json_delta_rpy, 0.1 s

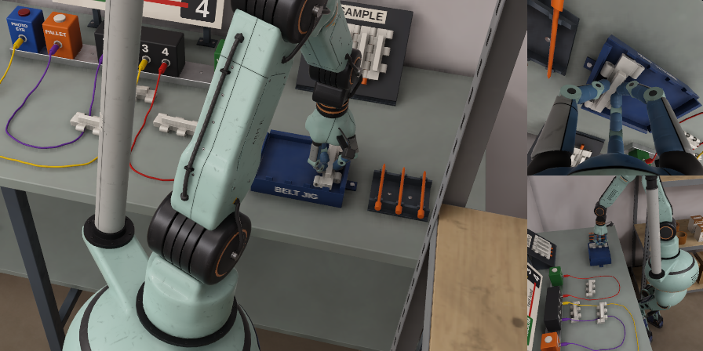R 336 170 68, 8 3 -100, -72 69 -4, 8, tips 0 -17 146, 8 6 144, -7 6 144. Base. Camera -343 -639 1054, 39 60 -70, 86 -51 4

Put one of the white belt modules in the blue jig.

{"arm": {"position": {"x": 0.0, "y": 0.0, "z": 2.0}, "grip": 0.09, "thumb": {"thumb_x": 0.0, "thumb_y": -1.9, "thumb_z": 0.2}, "index": {"index_x": 2.5, "index_y": 0.9, "index_z": 0.3}, "middle": {"middle_x": -2.0, "middle_y": 1.4, "middle_z": 0.2}}}
